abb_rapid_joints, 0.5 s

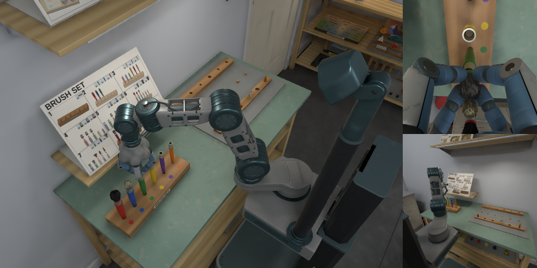R joints -38 -2 16 87 1 77 -99, 497 352 209, 1 0 -100, -74 68 -1, 20, tips 0 -18 155, 19 0 156, 0 20 156, -20 0 156. Torso joints 593. Base. Camera -86 751 1184, 39 -52 -76, -80 -60 0
MoveAbsJ [-38.0,-1.6,15.8,86.7,1.0,77.2,-98.8], vmax, fine, tool0;
g_MoveTo 19.6;
Set_thumb [0.0,-18.5,155.2];
Set_index [18.5,0.0,155.7];
Set_middle [0.0,20.2,155.9];
Set_ring [-20.0,0.0,155.9];
Set_torso [593.2];
Set_base [0.0,0.0,0.0];

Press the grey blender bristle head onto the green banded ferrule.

MoveAbsJ [-37.9,-1.7,16.0,87.4,1.1,76.3,-98.9], vmax, fine, tool0;
g_MoveTo 4.6;
Set_thumb [-1.0,-2.5,147.1];
Set_index [-10.5,2.0,136.7];
Set_middle [-3.0,-13.9,131.9];
Set_ring [14.1,1.0,131.9];
Set_base [0.0,0.1,0.0];
